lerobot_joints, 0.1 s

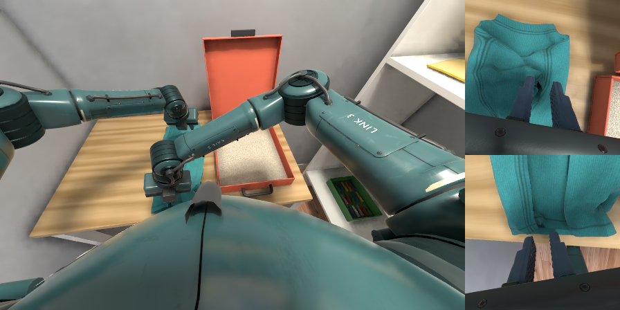R joints 85 -5 -108 95 -101 57 96, 312 160 68, 0 28 -96, 14 -95 -27, 20. L joints 88 23 -109 79 67 -58 -118, 608 112 87, 43 0 -90, -7 -100 -3, 22. Torso joints 415. Base. Camera 103 -10 535, 60 -8 -80, -13 -99 0
{"right_j1.pos": 85.1, "right_j2.pos": -5.4, "right_j3.pos": -108.1, "right_j4.pos": 95.3, "right_j5.pos": -100.7, "right_j6.pos": 57.4, "right_j7.pos": 96.3, "right_grip.pos": 18, "left_j1.pos": 88.4, "left_j2.pos": 23.3, "left_j3.pos": -109.3, "left_j4.pos": 79.1, "left_j5.pos": 67.4, "left_j6.pos": -57.7, "left_j7.pos": -117.6, "left_grip.pos": 20, "t1.pos": 415.4, "forward.pos": 0.0, "left.pos": 0.0, "turn_left.pos": 0.0}

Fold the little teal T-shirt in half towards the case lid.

{"right_j1.pos": 85.6, "right_j2.pos": -4.4, "right_j3.pos": -108.7, "right_j4.pos": 96.8, "right_j5.pos": -101.1, "right_j6.pos": 56.9, "right_j7.pos": 91.7, "right_grip.pos": 40, "left_j1.pos": 88.3, "left_j2.pos": 27.1, "left_j3.pos": -108.5, "left_j4.pos": 83.0, "left_j5.pos": 67.5, "left_j6.pos": -58.5, "left_j7.pos": -112.4, "left_grip.pos": 40, "t1.pos": 415.4, "forward.pos": 0.0, "left.pos": 0.0, "turn_left.pos": 0.0}
